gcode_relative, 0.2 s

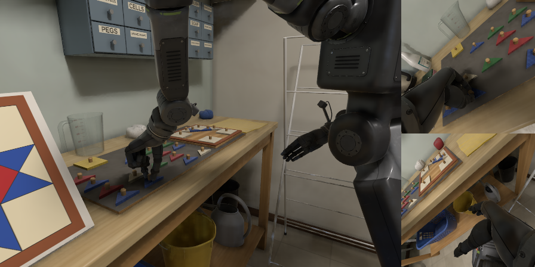R 254 -8 -9, -21 87 -45, 91 0 -42, 96, tips 15 -12 123, 21 106 124, 4 106 125, -13 107 122, -28 104 102. L 203 555 35, 0 0 -100, -82 -57 0, 0, tips 15 -36 124, 16 -58 126, 6 -44 70, -10 -40 61, -22 -40 56. Base. Camera -390 665 305, 88 -39 -26, -41 -91 -1

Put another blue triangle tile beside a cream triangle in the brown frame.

T2 G91 G1 X0.8 Y-0.4 Z16.1 A0.0 B0.0 C0.0 S0.0
